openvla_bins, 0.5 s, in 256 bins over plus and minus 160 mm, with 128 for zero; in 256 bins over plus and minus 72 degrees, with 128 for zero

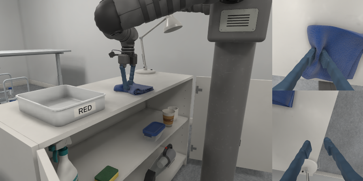R -137 -352 1148, 0 97 26, -98 -5 20, 34. L -41 -20 939, -1 97 26, 58 -21 79, 10. Camera 1035, 0 -97 -26

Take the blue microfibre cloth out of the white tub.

128 128 128 128 128 128 70 128 128 128 128 128 128 71
